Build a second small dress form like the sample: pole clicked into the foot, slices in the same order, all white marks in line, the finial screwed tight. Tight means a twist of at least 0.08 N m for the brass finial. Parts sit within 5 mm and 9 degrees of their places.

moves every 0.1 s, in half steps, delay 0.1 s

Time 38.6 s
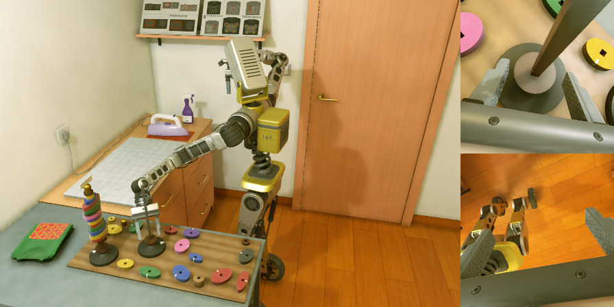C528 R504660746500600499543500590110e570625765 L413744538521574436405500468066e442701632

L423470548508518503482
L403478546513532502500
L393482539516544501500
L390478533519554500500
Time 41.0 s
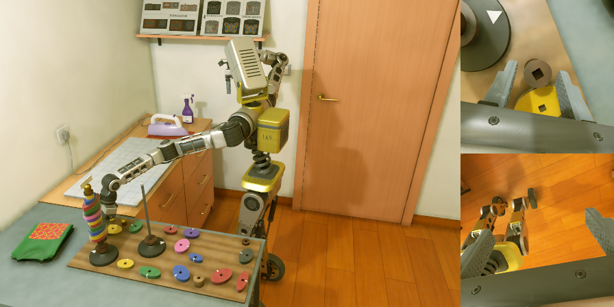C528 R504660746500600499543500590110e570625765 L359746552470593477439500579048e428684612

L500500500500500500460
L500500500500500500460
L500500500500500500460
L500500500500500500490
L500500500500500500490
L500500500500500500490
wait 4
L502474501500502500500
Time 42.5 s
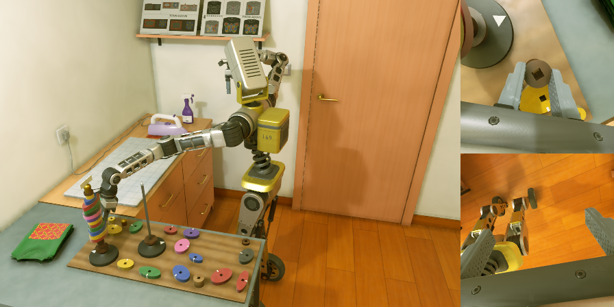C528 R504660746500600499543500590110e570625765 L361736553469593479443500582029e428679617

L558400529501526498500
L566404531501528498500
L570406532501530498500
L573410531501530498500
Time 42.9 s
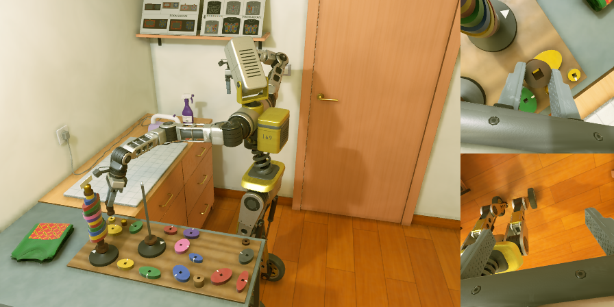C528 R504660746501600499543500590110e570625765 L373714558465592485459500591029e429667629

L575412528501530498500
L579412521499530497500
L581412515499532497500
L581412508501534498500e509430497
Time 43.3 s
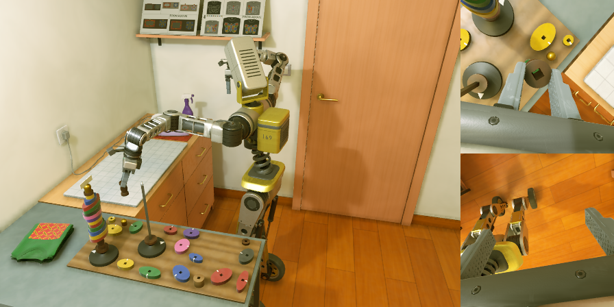C528 R504660746501600499543500590110e570625765 L389694564463592492481500598029e432656636

L583412497501536498500e515402484
L583414483501538498500e524382468
L580418469501540498500e533374450
L571426451500544500500e534386427
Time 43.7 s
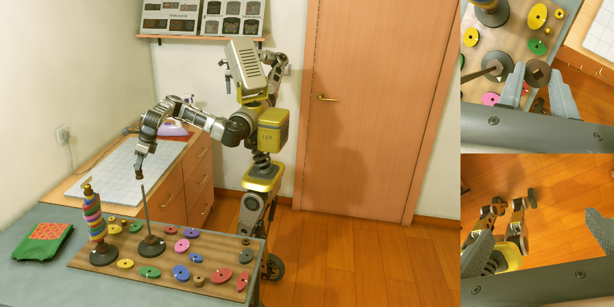C528 R504660746501600499543500590110e570625765 L407675564462592503508500600029e435636633

L560438439498544499500e536404413
L537462440499540497500e532428418
L515484452500532500500e521458432
L502496472500518500500
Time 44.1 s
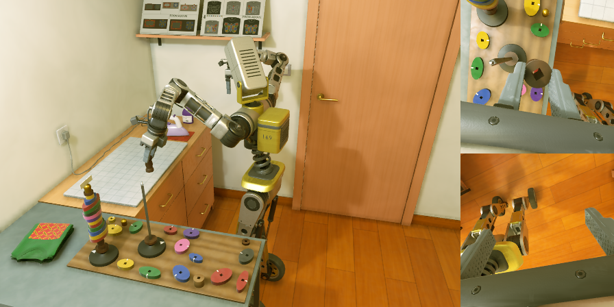C528 R504660746500600499543500590110e570625765 L419662552465593515539500592029e443615616

hold
hold
hold
L494500484500498500509
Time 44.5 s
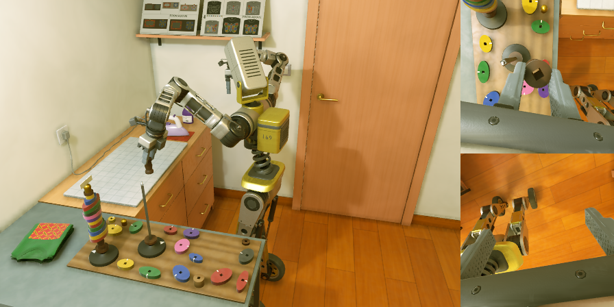C528 R504660746500600499543500590110e570625765 L420662549467593517546500589029e444613611

L484500466
L481504456
L481506456499498502509
L484506463
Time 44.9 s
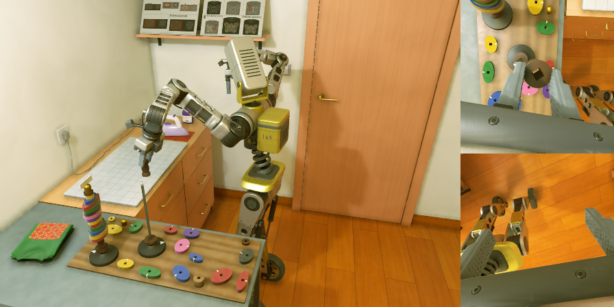C528 R504660746500600499543500590110e570625765 L417662543467593517545499589029e443614605

L489506473
L494514487500500500509
L498522496
L500528500
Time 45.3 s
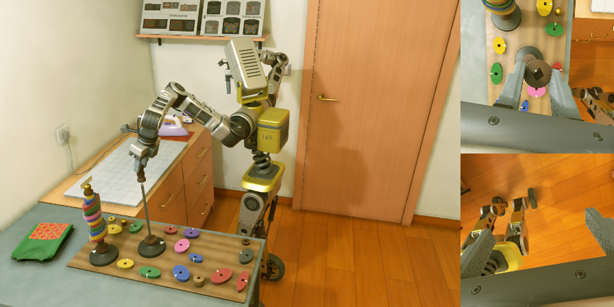C528 R504660746500600499543500590110e570625765 L414664537466593517545500589029e442615599

L502530501
L500534500
L500542500
L500558500501500506500
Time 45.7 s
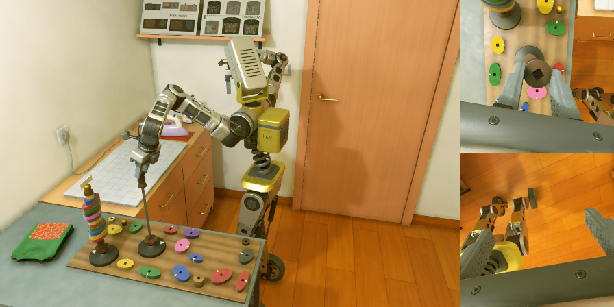C528 R504660746500600499543500590110e570625765 L414671537466593517545500589030e440617599

L499572502506500513500
L499572502512500525500
L500568500517500535500
L500564500520500539500
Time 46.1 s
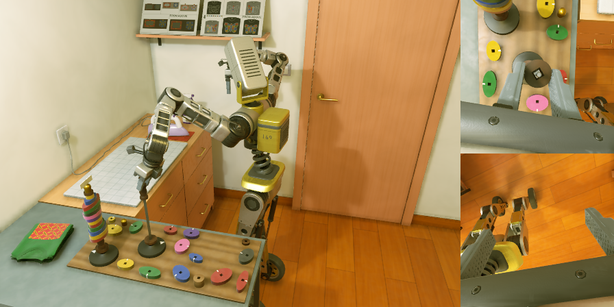C528 R504660746500600499543500590110e570625765 L414685537457588521545500589030e439620595

L500566500517500535500
L500578500508500517500
L500590500500500500500
L500596500
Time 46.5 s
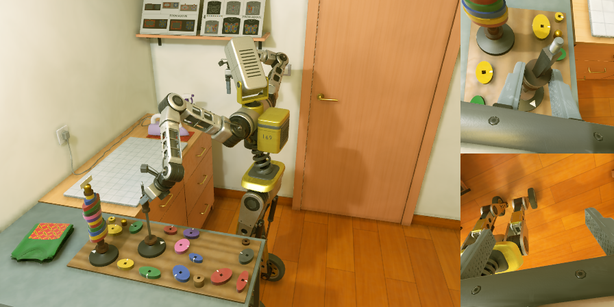C528 R504660746500600499543500590110e570625765 L414701537438572531545500590030e442622581

L500596500498500496500
L500590500
L500578500
L500560500
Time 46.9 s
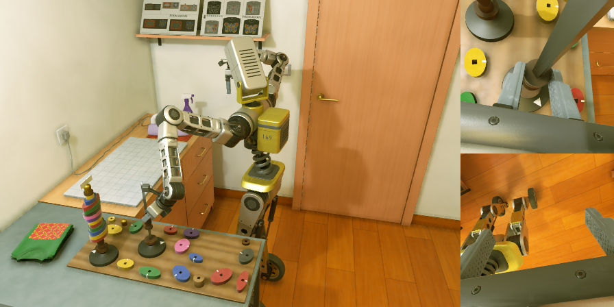C528 R504660746500600499543500590110e570625765 L414721537440574530545500589029e439632573

L500544500
L500530500
L500520500
L500510500
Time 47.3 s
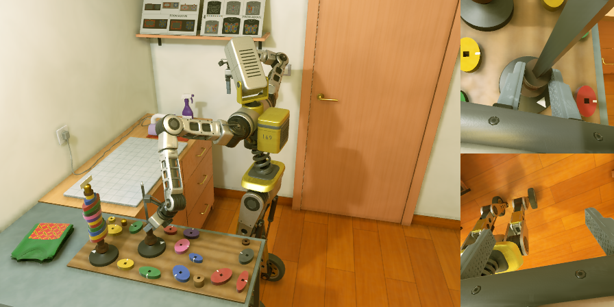C528 R504660746500600499543500590110e570625765 L414732537440574530545500589029e439637568

L500504500500500500516
L500500500
hold
hold
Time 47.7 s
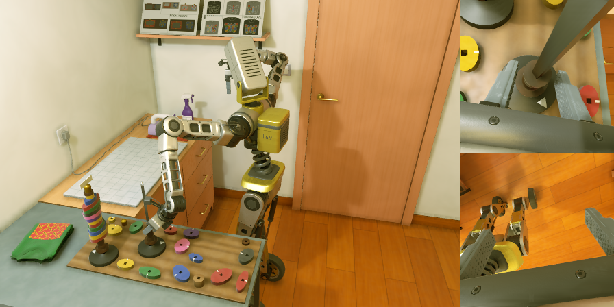C528 R504660746500600499543500590110e570625765 L414733537440574530545500589045e439638568

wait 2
L518486490501494498500
L540472476498486496529
L564476458495474489500
L582488444495464482500
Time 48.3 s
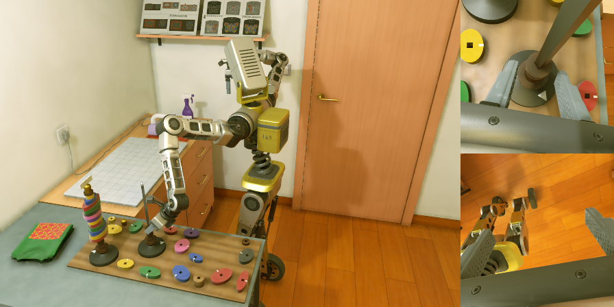C528 R504660746500600499543500590110e570625765 L418730534440575526540500592047e440636568

L592504436495458475500
L599518433494456472500
L601526435497456472500
L601530437501456469500
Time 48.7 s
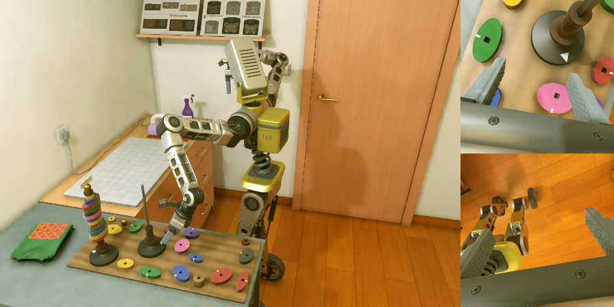C528 R504660746500600499543500590110e570625765 L437730521449586506511500599074e440637567

L600530439502458468500
L601528442503458466500
L604526444508458467500
L604526444509460468500
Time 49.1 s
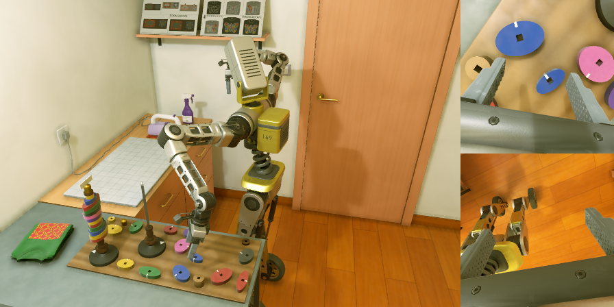C528 R504660746500600499543500590110e570625765 L459737508471595494478500598074e442645561

L599528448513462470500
L587532455513464473500
L561536469509472479500
L534534482505480489500
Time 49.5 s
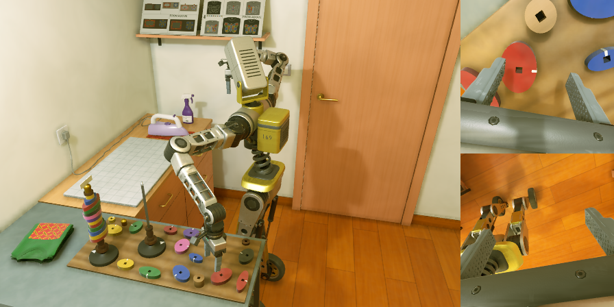C528 R504660746500600499543500590110e570625765 L481743496494600498451499587074e449654550

L513520492
L502508497501496498500
hold
hold
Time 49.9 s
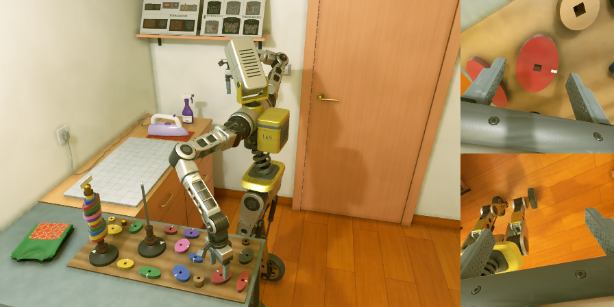C528 R504660746500600499543500590110e570625765 L485748493500600500443500582074e453657547

L506520506
L512538510
L510544507498498499500
L503538502
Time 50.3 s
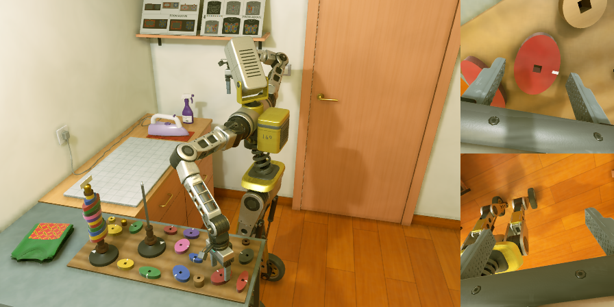C528 R504660746500600499543500590110e570625765 L487752495500600500443500582074e454658545

L500522500
hold
hold
L499500502500500500460
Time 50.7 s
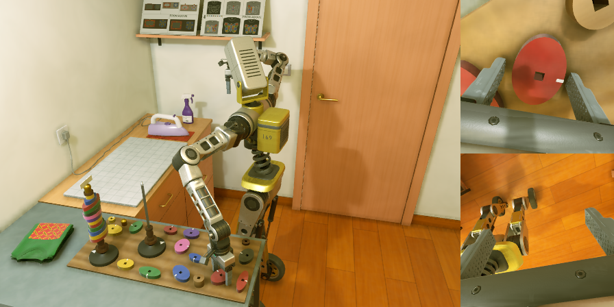C528 R504660746500600499543500590110e570625765 L487757495500600500442501582074e456659544

L499500502500500500460
L500500500502500501460
L500500500500500500490
L500500500500500500490
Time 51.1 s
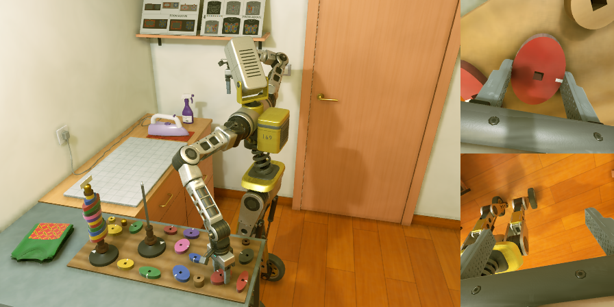C528 R504660746500600499543500590110e570625765 L487757495500600500442500582057e456659544

L500500500499500502490
hold
L500500500500500500500
hold
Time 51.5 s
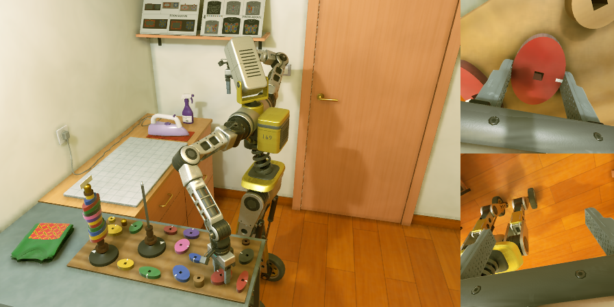C528 R504660746500600499543500590110e570625765 L487757495500600499442500582057e456659544

hold
hold
L499472502500508500500
L495444504500516500500
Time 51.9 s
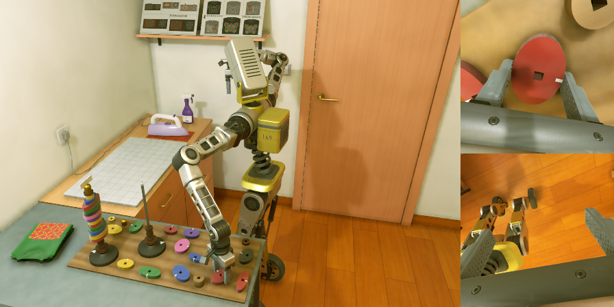C528 R504660746500600499543500590110e570625765 L487757495500600500443500582057e456659544

L482418510500530500500
L469402518500544500500
L454398527501556498500
L441402535501566498500
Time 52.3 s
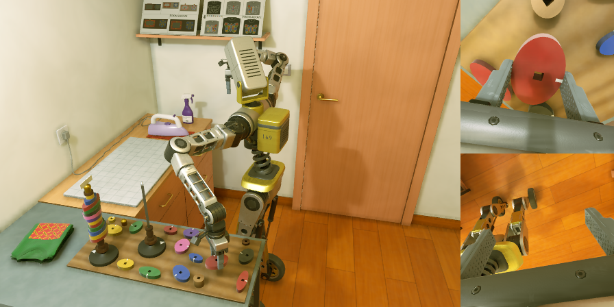C528 R504660746500600500543500590110e570625765 L482738498500600499466501594057e448654552

L431408539503572499500
L426414543502572501500
L426416547502570501500
L425418549501568498500
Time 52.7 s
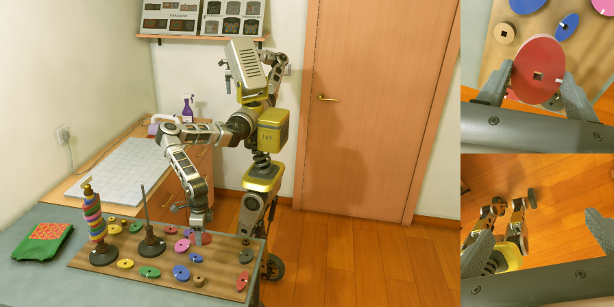C528 R504660746500600500543500590110e570625765 L467718507500600499519501598057e438644567

L426418550501566498500e476466580
L426418550500562500500e483470577
L430418552502558501500e491466575
L430418555503554499500e499462574
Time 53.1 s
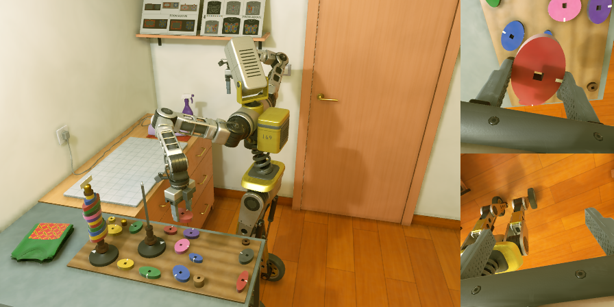C528 R504660746500600500543500590110e570625765 L451700518500600499563501578057e432636585

L432418556501550498500
L434418557500548500500
L437422556502544501500
L440430551500538500500
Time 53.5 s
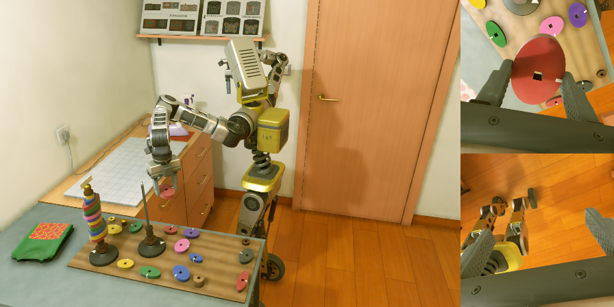C528 R504660746500600499543500590110e570625765 L436682530500600499587500549057e433628601

L447452537500528500500
L457474525500520500500
L475492512502510501500
hold
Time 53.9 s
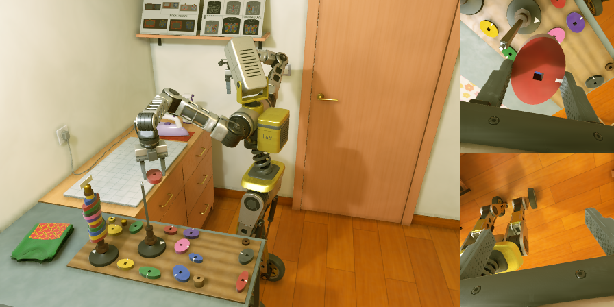C528 R504660746500600499543500590110e570625765 L426673538500600499595500530057e435624609

hold
L501500498
L498500499500500500509
L485500497
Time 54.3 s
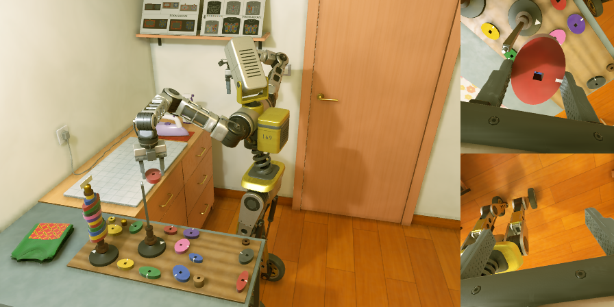C528 R504660746500600499543500590110e570625765 L426673538500600500595500530057e436624609

L469502496500500500509
L458504494
L457506493500500500509
L466506494
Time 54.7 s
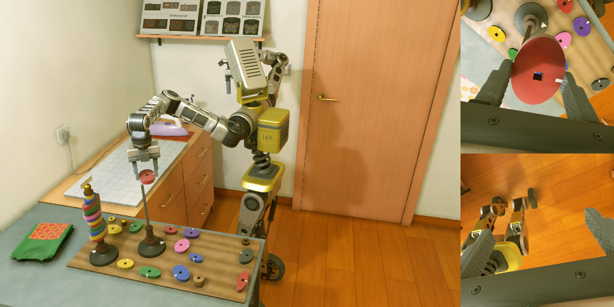C528 R504660746500600499543500590110e570625765 L419673537500600500595500530058e435625608

L476506496
L487514498
L496522499
L500526500
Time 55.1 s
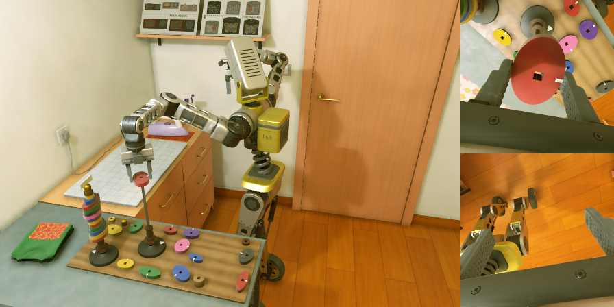C528 R504660746500600499543500590110e570625765 L414676536500600500595500530058e434627606

L500528500
L500532500
L500534500496500499500
L501534498482500495500
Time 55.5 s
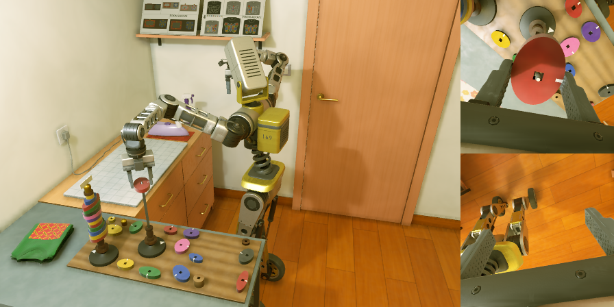C528 R504660746500600499543500590110e570625765 L414682536500600500595500530058e432630606

L501534498469500489500
L501530498461500486509
L501526498459500485500
L501524498459500485500e495572566
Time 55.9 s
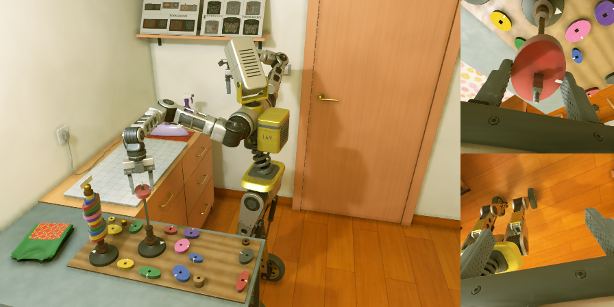C528 R504660746500600499543500590110e570625765 L414689536507597476595500530059e430639617

L499522497460500488500e499576559
L501524498460500488500e504582553
L501532498463500487500
L501552498478500493500
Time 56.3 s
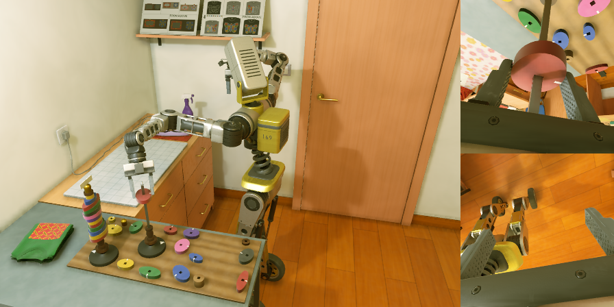C528 R504660746500600499543500590110e570625765 L414694536516584448595500530059e430655630

L500572500
L498584499
L498590499503500499500
L500586500
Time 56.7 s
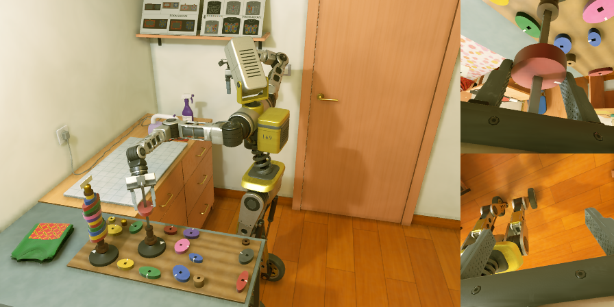C528 R504660746500600499543500590110e570625765 L414710536518580443595500530059e431667634

L500578500
L499560502
L500542500
L500528500
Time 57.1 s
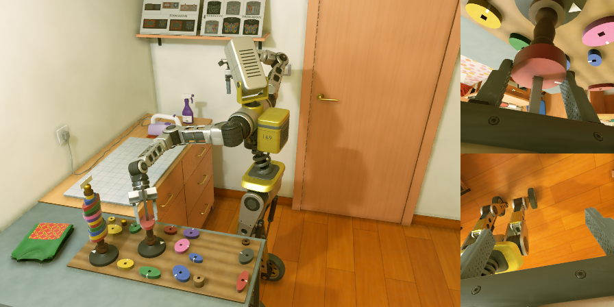C528 R504660746500600499543500590110e570625765 L414726536518581444595500530058e432676633

L500520500
L500510500
L500502500500500500514
L500500500
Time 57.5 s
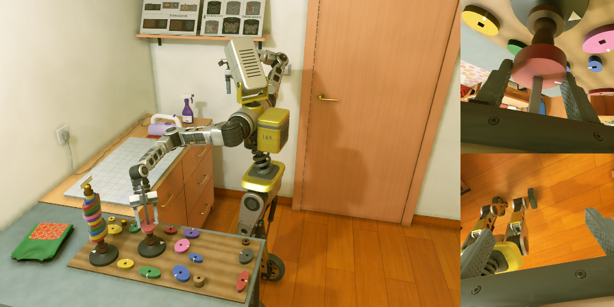C528 R504660746500600499543500590110e570625765 L414729536518581444595500530058e432678633

hold
hold
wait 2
L492488516502496501500
L481482536505488503500
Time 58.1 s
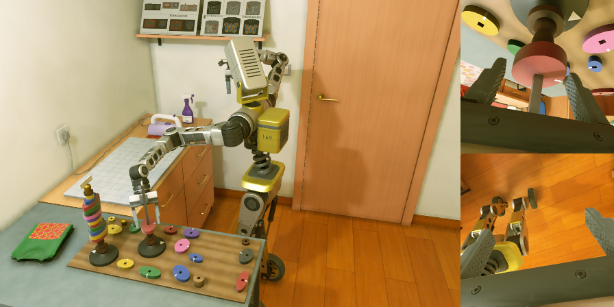C528 R504660746500600499543500590110e570625765 L415729536519581444595500531072e432678633

L465494556513476506500
L450516568518462509500
L435532570522452514500
L425542566525448517500
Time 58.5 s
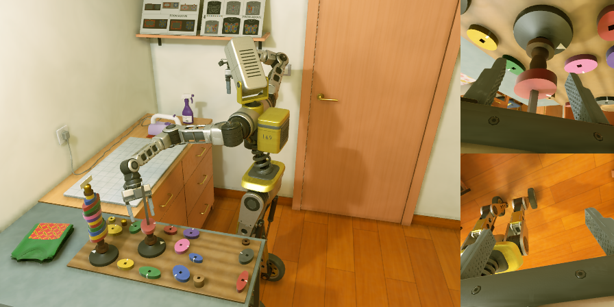C528 R504660746500600499543500590110e570625765 L406730549524587457586501551072e432675633

L418544559525444521500
L410542549522444524500
L404536540522446529500
L398530531520448532500
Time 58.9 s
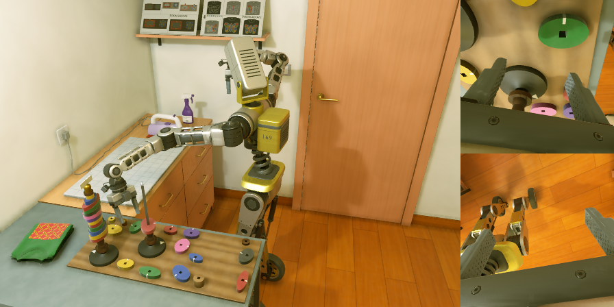C528 R504660746500600499543500590110e570625765 L387739561522596483558501581072e427673621

L400528521517456533500
L410528510513466530500
L434528502509478523500
L462530499505488515500
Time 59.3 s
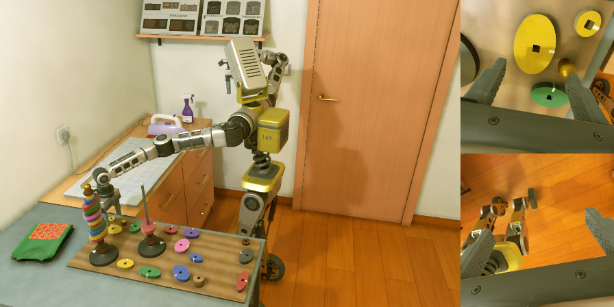C528 R504660746500600499543500590110e570625765 L368744565505600498531500595072e426674604

L482520498
L494508498
hold
hold
